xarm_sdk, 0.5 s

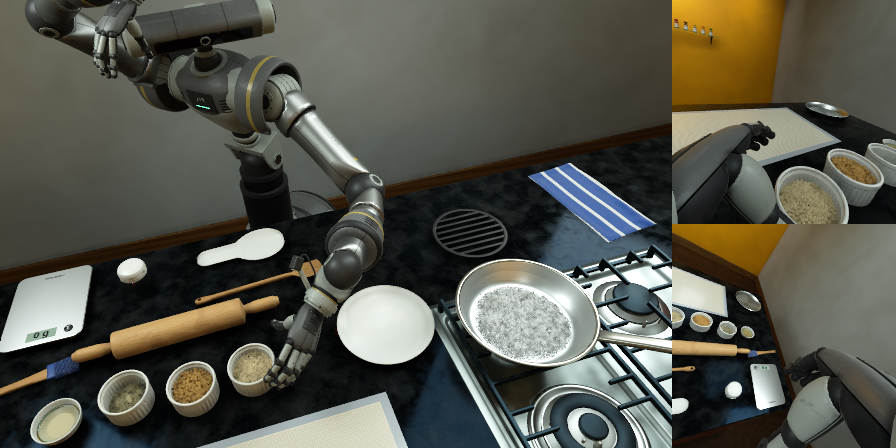R 426 71 460, 0 0 -100, 100 0 0, 81, tips 13 -10 103, 18 89 104, 3 89 105, -11 90 102, -24 88 86. L 666 509 75, 47 -64 -61, -84 -53 -10, 81, tips 12 27 93, 18 -106 93, 3 -107 94, -11 -107 91, -24 -99 77. Camera 1026 904 809, -64 -41 -65, -49 87 -6
right.set_servo_cartesian([425.6, 71.4, 459.6, -180.0, 0.0, 90.0])
right.set_gripper_position(850)
right.move_thumb(12.5, -10.3, 103.3)
right.move_index(17.8, 89.0, 104.3)
right.move_middle(3.3, 89.5, 105.3)
right.move_ring(-10.6, 89.9, 102.2)
right.move_little(-23.7, 87.8, 85.8)
left.set_servo_cartesian([666.0, 509.3, 74.7, -170.8, -51.8, -65.2])
left.set_gripper_position(850)
left.move_thumb(12.3, 27.1, 92.8)
left.move_index(17.6, -105.7, 93.0)
left.move_middle(3.2, -106.6, 94.1)
left.move_ring(-10.6, -106.7, 90.9)
left.move_little(-23.9, -98.9, 76.9)

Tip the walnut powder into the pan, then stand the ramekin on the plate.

left.set_servo_cartesian([688.8, 479.3, 31.2, -171.0, -51.4, -65.0])
left.move_thumb(12.6, 27.7, 93.2)
left.move_index(17.5, -104.2, 95.4)
left.move_middle(3.3, -103.9, 96.6)
left.move_ring(-10.6, -104.4, 92.7)
left.move_little(-24.4, -100.5, 74.9)
